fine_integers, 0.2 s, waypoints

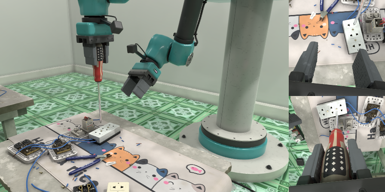R 721 -104 545, 0 0 -100, 98 20 0, 34. L 621 -63 436, 73 5 -68, -8 -99 -15, 56. Camera 1073 484 660, -64 -70 -32, -74 67 1
72067,-10365,54469,-19816,-24332,-20,3434,62057,-6343,43618,-27722,1981,-12097,5603

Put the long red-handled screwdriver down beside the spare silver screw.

72060,-10363,54675,-24826,-19183,53,9,61477,-4359,44995,-26599,937,-13575,5603
